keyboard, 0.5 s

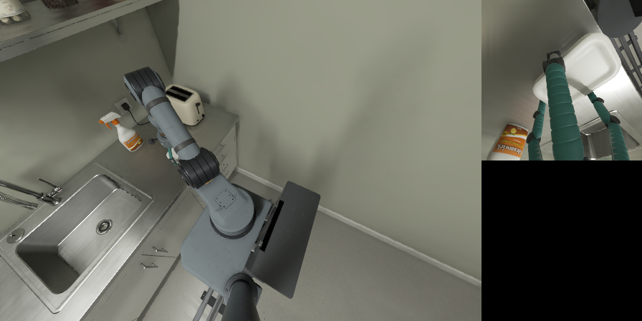R -374 791 542, -7 100 3, 86 8 -50, 114. Base. Camera 847, 0 84 54, 100 0 0

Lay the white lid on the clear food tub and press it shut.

> f1 w1 x12
